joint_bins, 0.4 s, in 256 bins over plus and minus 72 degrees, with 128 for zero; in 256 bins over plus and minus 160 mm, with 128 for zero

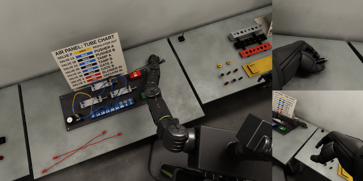R joints 125 77 -115 117 122 -56 6, 432 -220 381, -24 35 -91, 82 57 0, 15, tips 13 20 105, 13 58 105, 6 37 62, -8 34 55, -18 33 50. L joints 49 25 -68 31 -5 -12 137, 713 327 11, 58 -41 -71, -61 -79 -4, 14, tips 14 -21 104, 13 -58 105, 6 -36 62, -8 -34 55, -18 -33 50. Torso joints 848. Base. Camera -24 353 1220, 34 7 -94, 18 -98 -1

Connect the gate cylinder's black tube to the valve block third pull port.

128 128 128 128 128 128 128 45 128 128 128 128 128 128 128 128 128 128 128 128 128 128 128 128 128 128 127 128 128 128 27 128 125 128 128 131 128 128 128 128 128 128 128 128 128 128 128 128 128 128
